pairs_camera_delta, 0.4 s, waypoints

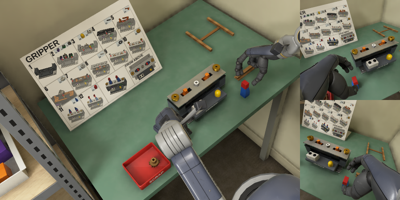R 316 -76 1058, -19 78 60, -61 -57 54, 44, tips 15 17 124, 24 76 126, 6 76 125, -10 40 66, -21 39 60. L 97 76 987, 48 30 83, 59 59 -55, 44, tips 15 -18 124, 24 -76 125, 6 -76 125, -10 -40 66, -22 -39 59. Base. Camera 940, -16 -59 -79

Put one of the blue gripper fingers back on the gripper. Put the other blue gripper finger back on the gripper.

R: position x=+9 y=+31 z=+43 rotation rx=-0.1 ry=+0.0 rz=+0.0 grip=-19 thumb thumb_x=+1 thumb_y=+15 thumb_z=-2 index index_x=-1 index_y=-10 index_z=-1 middle middle_x=+0 middle_y=-9 middle_z=-2 ring ring_x=+0 ring_y=+0 ring_z=-2 little little_x=+0 little_y=+0 little_z=-2 | L: position x=+9 y=+31 z=+42 rotation rx=-0.1 ry=+0.1 rz=+0.0 grip=-17 thumb thumb_x=+1 thumb_y=-14 thumb_z=-2 index index_x=-1 index_y=+8 index_z=-1 middle middle_x=+0 middle_y=+9 middle_z=-1 ring ring_x=+0 ring_y=-1 ring_z=-1 little little_x=+0 little_y=+0 little_z=-1 | base forward=+0 left=+0 turn_left=+0.0
